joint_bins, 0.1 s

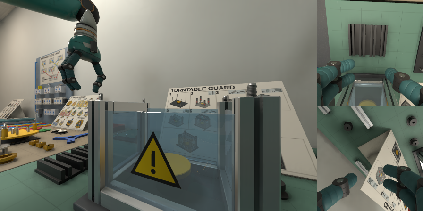R joints 138 97 -92 75 -62 96 57, 509 -446 322, 26 25 -93, -70 72 0, 38, tips 0 -28 145, 12 27 147, -12 27 147. L joints 130 78 -86 93 -66 99 26, 498 267 237, -1 0 -100, 95 -32 -1, 43, tips 0 31 145, 12 -30 146, -12 -30 146. Torso joints 423. Base. Head 6 0. Camera 191 9 178, 100 10 0, 10 -100 0

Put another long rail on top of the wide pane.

128 128 128 128 128 128 129 77 128 128 128 128 128 128 128 128 128 127 124 128 123 127 128 123 88 128 128 128 128 128 128 128 128 128 128 127 123 132 128 128
